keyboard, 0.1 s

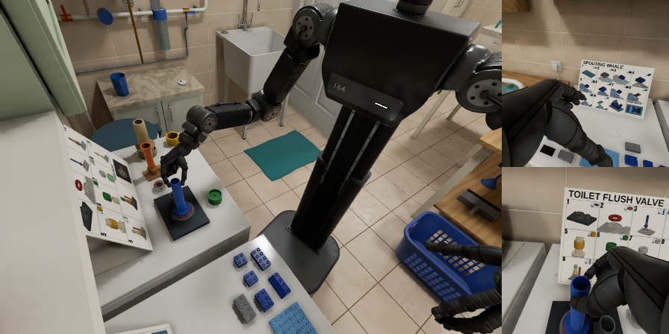R -174 552 454, 14 82 -56, -97 0 -25, 14, tips 13 21 104, 13 57 105, 6 38 53, -9 36 47, -18 35 43. L 291 324 122, -59 77 25, 38 -1 92, 81, tips 13 10 103, 18 -89 104, 3 -90 105, -11 -90 102, -24 -88 86. Base. Camera 1581, 6 71 70, 100 -9 0

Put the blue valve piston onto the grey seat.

R> a1 r2 w1
